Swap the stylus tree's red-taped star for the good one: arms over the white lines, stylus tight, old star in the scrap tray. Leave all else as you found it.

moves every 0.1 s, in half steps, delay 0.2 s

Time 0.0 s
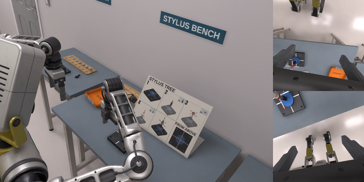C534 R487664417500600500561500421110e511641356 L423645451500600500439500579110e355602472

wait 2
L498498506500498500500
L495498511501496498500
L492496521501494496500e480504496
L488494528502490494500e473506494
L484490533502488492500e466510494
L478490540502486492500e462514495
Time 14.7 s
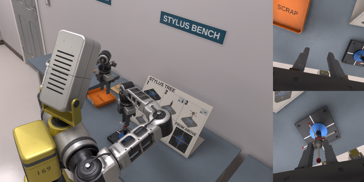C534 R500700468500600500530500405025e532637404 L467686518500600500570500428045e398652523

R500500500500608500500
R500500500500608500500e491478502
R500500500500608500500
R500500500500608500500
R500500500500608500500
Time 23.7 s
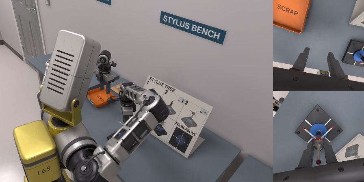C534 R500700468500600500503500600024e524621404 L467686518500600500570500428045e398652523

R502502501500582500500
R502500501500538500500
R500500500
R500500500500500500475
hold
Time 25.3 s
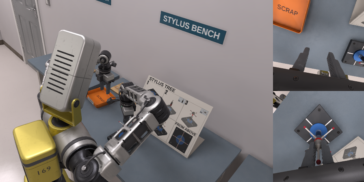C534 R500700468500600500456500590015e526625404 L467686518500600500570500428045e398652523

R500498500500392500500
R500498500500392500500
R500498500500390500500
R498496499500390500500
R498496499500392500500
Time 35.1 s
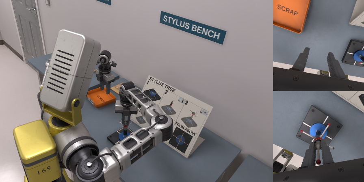C534 R500700468500600500600500497015e533644404 L467686518500600500570500428045e398652523

R498500499500500500515
R498500499500500500510
hold
hold
R502500501500502500500
R502498501500534500500
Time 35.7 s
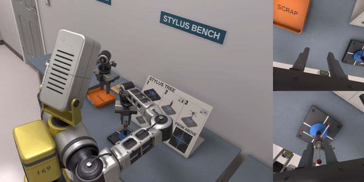C534 R500700468500600500600500497025e533644404 L467686518500600500570500428045e398652523

R501496498500576500500
R501496498500602500500
R498498499500608500500
R500500500500610500500
R500500500500610500500
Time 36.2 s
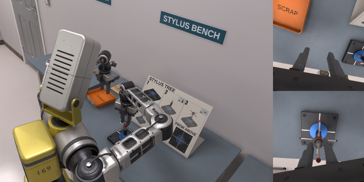C534 R500699468500600500577500436025e533642404 L467686518500600500570500428045e398652523

R500500500500610500500
R500500500500608500500
R500502500500608500500e496482499
R500502500502610501500
R500500500502610501500
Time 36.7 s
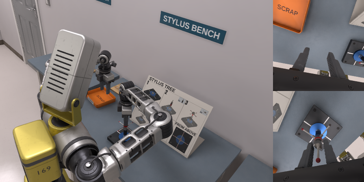C534 R500699468500600500486500401025e532639404 L467686518500600500570500428045e398652523

R502500501500610500500
R502500501500610500500
R500500500500608500500
R498500499500608500500
R499500502500610500500
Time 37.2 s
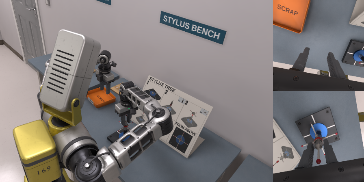C534 R500700468500600500409500459025e531635403 L467686518500600500570500428045e398652523

R500502500500610500500e492478500
R500502500500608500500
R500500500500608500500
R500500500502610501500
R500500500502610501500
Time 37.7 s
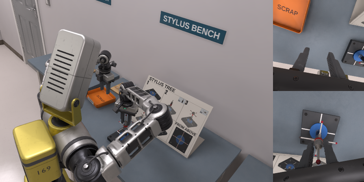C534 R500700468500600500417500556025e529630404 L467686518500600500570500428045e398652523

R500500500500610500500
R500500500500610500500
R500500500500608500500e483472501
R498500499500608500500
R498500499500608500500
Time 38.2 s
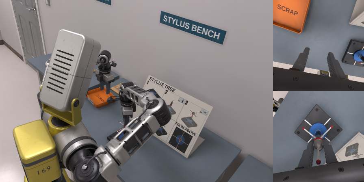C534 R500700468500600500504500600025e526624404 L467686518500600500570500428045e398652523

R500500500499578502500
R500500500499534502500
hold
R500500500500500500475
hold
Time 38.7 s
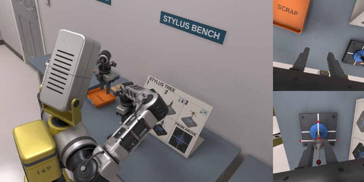C534 R500700468500600500556500583025e523621404 L467686518500600500570500428045e398652523

hold
hold
R500500500500498500500
R500500500500466500500
R500498500500424500500
R500498500500398500500
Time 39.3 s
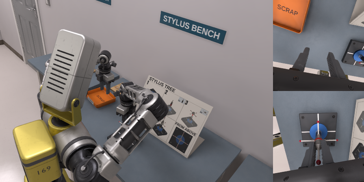C534 R500700468500600500553500585014e524622404 L467686518500600500570500428045e398652523

R500498500501392498500
R500498500501392498500
R502498501500392500500
R502498501500390500500
R500498500500390500500
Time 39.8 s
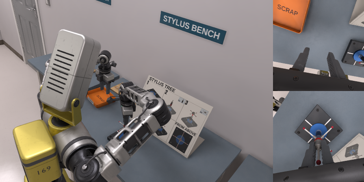C534 R500700468500600500463500593014e528628404 L467686518500600500570500428045e398652523

R500496500500390500500
R500496500500392500500
R500496500500392500500
R500496500500390500500
R500496500500390500500e504510499
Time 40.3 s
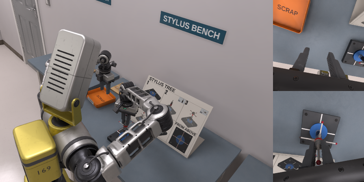C534 R500700468500600500402500518014e531634403 L467686519500600500570500428045e398652523

R500496500500390500500
R500496500500390500500
R500494500500392500500
R500494500500392500500
R498496499500390500500
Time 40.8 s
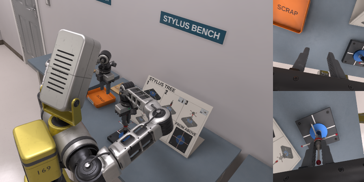C534 R500700468500600500433500426014e532638403 L467686519500600500570500428045e398652523

R498496499500390500500
R498496499500390500500
R498494499500390500500
R498494499500390500500
R498494499500392500500
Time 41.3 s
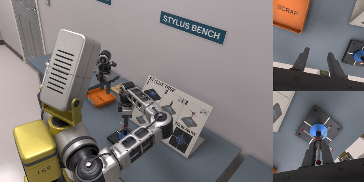C534 R500700468500600500527500404014e533642404 L467686519500600500570500428045e398652523

R501500498498392499500
R501502498498390499500e500504500
R498500499500392500500
R498498499500422500500
R500500500500466500500
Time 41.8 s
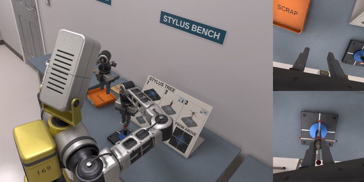C534 R500699468500600500596500472014e533644404 L467686519500600500570500428045e398652523

hold
hold
R501482498 L508500486
R503466497 L519502470
R511460482 L531502451
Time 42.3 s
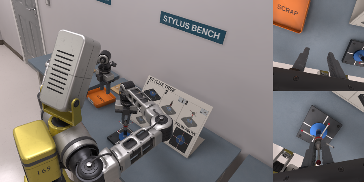C534 R500699468500600500600500497014e533643404 L467686518500600500570500428045e399652523

R520466466 L542504435
R530474452500504500500 L549506423
R535486442500508500500 L552508419
R543492429500512500500 L553508415
R550496419498516499500 L552506413e583488493
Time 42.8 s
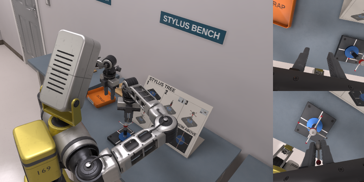C534 R505690460500600501600500495014e539640394 L477687502500600501570501428045e414652524

R553496411498516499500e535498406 L552506413e586488489
R553496409500512500500e531500399 L553506417
R553494409499512502500e523502396 L550508427
R551496409498512501500e515506398 L543512437
R550496414498512499500e507508402 L534518447
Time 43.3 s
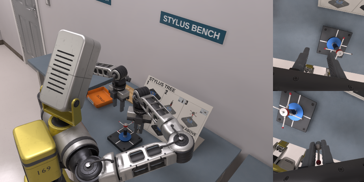C534 R518689437500600501598500482014e548640368 L492689480500600501570501428045e437650520

R547498424498510499500e500506413 L530522454
R535498443498508499500 L519524470
R521498462 L508526486
R509498484500502500500 L503516497
R503500497
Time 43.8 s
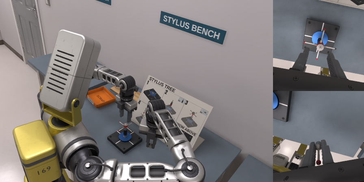C534 R530688417500600500596500473014e548642347 L499694468500600501570501428045e447652516

L500500500
hold
R500500500 L500502500
L502510501
L504520501500500500491
L503528503
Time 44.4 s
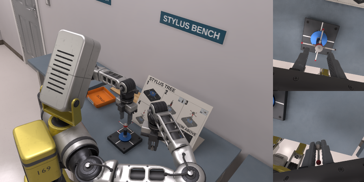C534 R530688416500600500596500473014e548642347 L499696468500600500570500428045e448653516

L502530501
L500526500
L500518500
L499510502
hold
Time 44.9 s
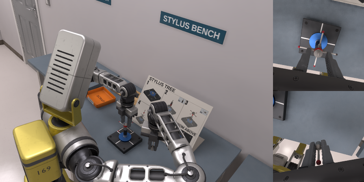C534 R530688416500600500596500473014e548642347 L500703468500600500570500428036e447656516

hold
L500500500500500500464
hold
hold
hold
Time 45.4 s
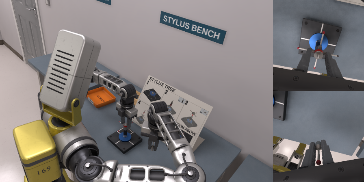C534 R530688416500600500596500473014e548642347 L500704468500600500570500428021e447656516

L500496500
L501480498
L501462498
L498450501
L495446509
L485460529
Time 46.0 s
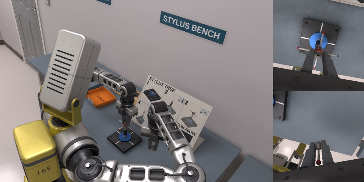C534 R530688416500600500596500473014e548642347 L500698468500600500570500428021e447653516

L476480549500498500500
L467498565500494500500
L461508576500490500500
L457518585500486500500
L455522591500486500500
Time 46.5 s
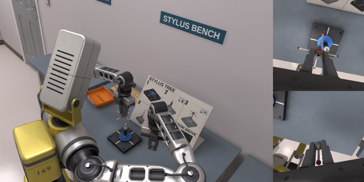C534 R530688416500600500596500473014e548642347 L494692479500600500572500430021e434652521

L454524595500488500500
L455524597500488500500
L455524599500490500500
L453524599502490501500
L451524598502488501500
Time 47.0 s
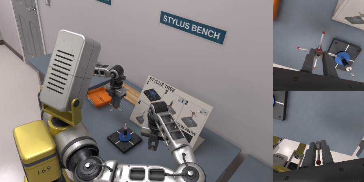C534 R530688416500600500596500473014e548642347 L482698505500600499580499439021e411656524

L452524596500488500500
L454524595500490500500e454496493
L457524594502488501500
L457522594502486501500
L455524591500484500500
